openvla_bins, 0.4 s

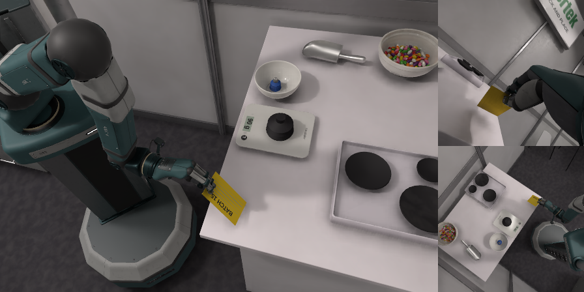R -24 102 840, 75 57 33, 53 -23 -82, 0, tips 15 40 123, 21 51 125, 4 53 124. Camera 1711, -10 -55 -83

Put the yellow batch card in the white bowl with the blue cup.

155 80 124 127 126 101 0 128 128 128 128 128 128 128 128 128
